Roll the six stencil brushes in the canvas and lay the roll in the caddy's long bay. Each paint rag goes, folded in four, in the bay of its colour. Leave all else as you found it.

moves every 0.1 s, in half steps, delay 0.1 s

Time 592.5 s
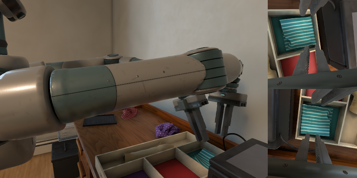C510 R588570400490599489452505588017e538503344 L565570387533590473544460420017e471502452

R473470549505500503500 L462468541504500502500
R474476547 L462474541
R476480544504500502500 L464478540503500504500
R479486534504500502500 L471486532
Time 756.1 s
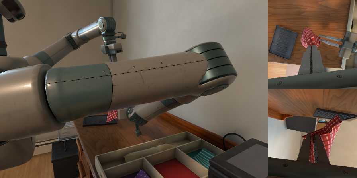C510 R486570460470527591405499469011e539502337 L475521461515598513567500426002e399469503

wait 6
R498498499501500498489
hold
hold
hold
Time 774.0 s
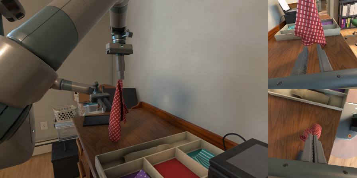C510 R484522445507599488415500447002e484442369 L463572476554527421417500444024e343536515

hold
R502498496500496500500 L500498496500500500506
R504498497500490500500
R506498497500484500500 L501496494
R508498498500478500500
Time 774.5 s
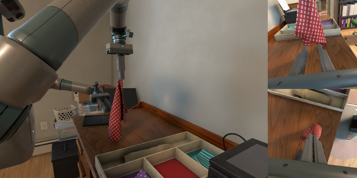C510 R484522445508599488418500443002e484443368 L463572475554527421417500444030e344536515

R508498498500474500500 L500494496
R507498499500470500500 L498496495
R505498498500470500500 L499496493500498500500
R505500498500468500500 L499496493
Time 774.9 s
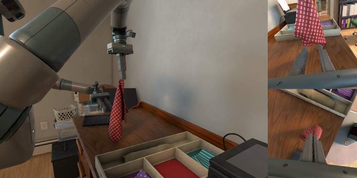C510 R486522446510599489428500431002e486443368 L463571475554527421417500444030e343536515

R505498498502468501500 L499496493
R507498499502468501500 L499496493
R507498499500470500500e510506499 L499496493
R507498499500470500500 L501496494500498500500
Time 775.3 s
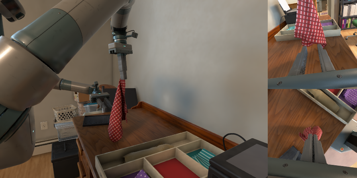C510 R487522446511599492445500416002e490445367 L463571474555527421418500443030e343536515

R505498498500468500500 L501496494
R505498498500468500500 L499496493
R506500497500468500500 L499496493502498501500
R505500498500470500500 L499496493
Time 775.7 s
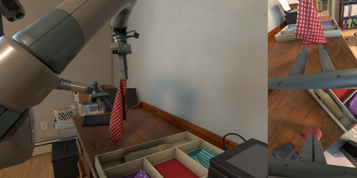C510 R488522446513599494463499407002e492446366 L463571473556527422419500442030e342535515

R505500498500470500500 L499496493
R504498500502470501500
R504498500502468501500e511508497 L498496495
R507498499500468500500 L499496493500498500500
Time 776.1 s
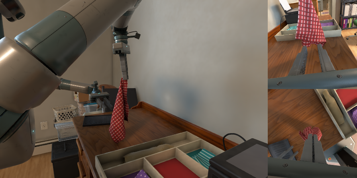C510 R489522447513599497482500402002e495447364 L463570472556527422419500442030e342535514

R505498498500468500500 L499496493
R505498498500470500500 L499496493
R505498498501468498500 L499496493
R505498498500468500500 L499496493
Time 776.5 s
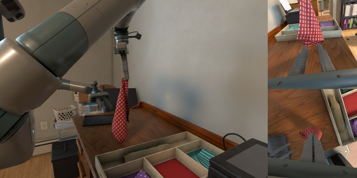C510 R491522447514599500502500400002e498448363 L463570472557527422419500441030e341535514

R504498500500468500500 L499496493500498500500
R504498500500470500500 L499496493
R506498501502470501500 L499496493
R504498500502470501500 L499496493
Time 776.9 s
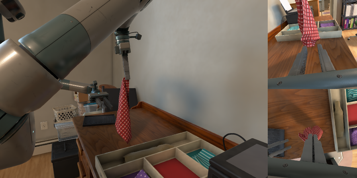C510 R492522448514599502520500402002e500450362 L463570471558527423420500440030e341535514

R504500500500468500500 L499496493502498501500
R505500498500468500500e512508500 L499496493
R505498498500468500500 L499496493
R504498497500470500500 L499496493
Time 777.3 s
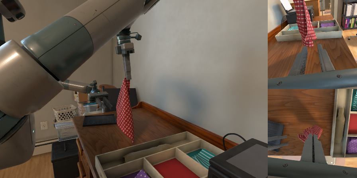C510 R493522448512599505541500409002e503452361 L463569470558528424420500439030e340534514

R503500499501470498500
R504500500501468498500 L501496494500498500500
R504498500500468500500
R503498499500468500500 L499496493
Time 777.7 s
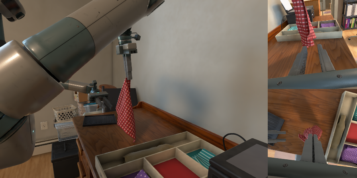C510 R494522449512599508556500417002e506454360 L463569469559528424421500439030e340534514

R503498499502472501500 L499496493
R505500498502476501500 L499496493
R504498497500480500500
R501498498500486500500 L500498496
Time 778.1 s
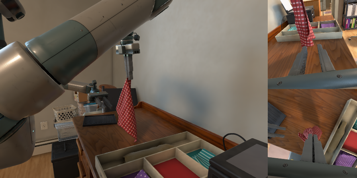C510 R495522449509599510571500429002e509457359 L463568468559528424421500439030e340534514

R498498499500492500500
hold
hold
hold
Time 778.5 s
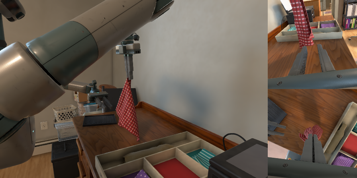C510 R494522449509599510573500432002e509457359 L463568468559528424421500439030e340534514

hold
hold
hold
hold
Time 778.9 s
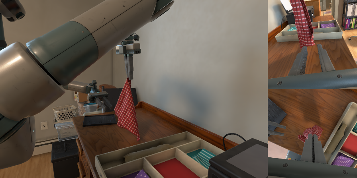C510 R494522449509599510573500432002e509457359 L463568468559528424421500439030e340534514

hold
hold
hold
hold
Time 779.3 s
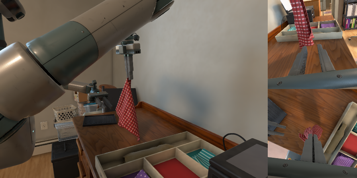C510 R494522449509599510573500432002e509457359 L463568468559528424421500439030e340534514

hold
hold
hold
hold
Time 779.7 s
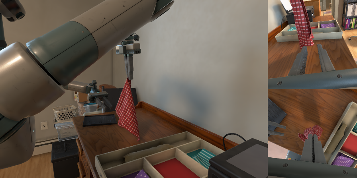C510 R494522449509599510573500432002e509457359 L463568468559528424421500439030e340534514

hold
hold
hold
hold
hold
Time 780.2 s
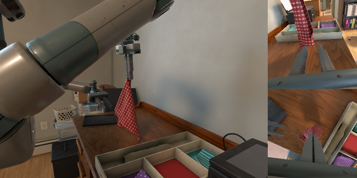C510 R494522449509599510573500432002e509457359 L463568468559528424421500439030e340534514

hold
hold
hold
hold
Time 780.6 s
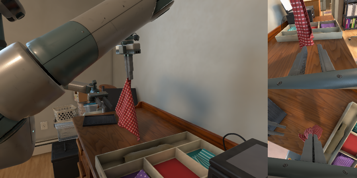C510 R494522449509599510573500432002e509457359 L463568468559528424421500439030e340534514

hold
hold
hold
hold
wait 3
